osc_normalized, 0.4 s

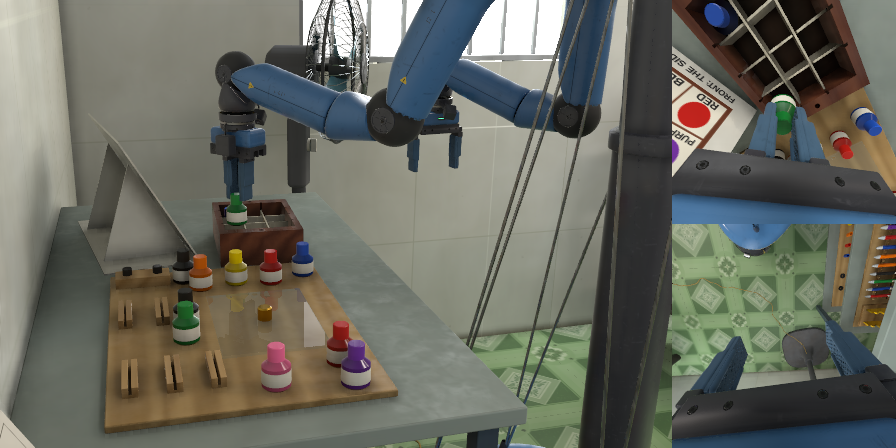R 391 -216 120, 0 0 -100, 54 84 0, 94. L 548 265 129, 0 1 -100, -100 -4 0, 20. Base. Camera -396 1317 496, 54 -79 -29, -82 -57 1

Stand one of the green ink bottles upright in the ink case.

[0.000, 0.000, 0.000, 0.000, 0.000, 0.000, -1.00, 0.019, 0.006, -0.021, 0.000, 0.000, 0.000, 0.99, 0.000, 0.000, 0.000]
